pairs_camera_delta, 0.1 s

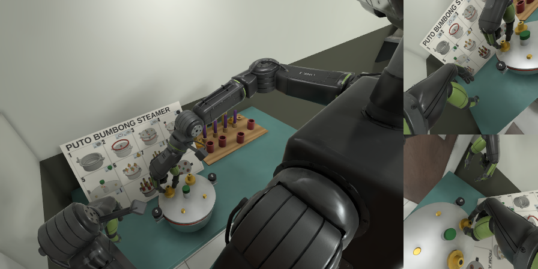R -107 168 647, 6 79 62, -86 35 -36, 11, tips 16 29 125, 15 64 126, 7 45 74, -10 41 65, -22 39 59. L -217 239 521, 5 78 62, 35 57 -75, 41, tips 15 -19 124, 23 -75 125, 6 -75 125, -10 -40 66, -22 -39 60. Base. Camera 1470, -6 -78 -62

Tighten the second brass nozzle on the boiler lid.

R: position x=+0 y=+0 z=+0 grip=-3 thumb thumb_x=-12 thumb_y=+3 thumb_z=+0 index index_x=+11 index_y=-3 index_z=+0 middle middle_x=+0 middle_y=+0 middle_z=+0 ring ring_x=+0 ring_y=+0 ring_z=-1 little little_x=+0 little_y=+0 little_z=+0 | L: position x=+0 y=+0 z=+0 rotation rx=+0.0 ry=+0.0 rz=+0.0 grip=+1 thumb thumb_x=+0 thumb_y=+0 thumb_z=+0 index index_x=+0 index_y=+1 index_z=+0 middle middle_x=+0 middle_y=+0 middle_z=+0 ring ring_x=+0 ring_y=+0 ring_z=+0 little little_x=+0 little_y=+1 little_z=+0 | base forward=+0 left=+0 turn_left=+0.0
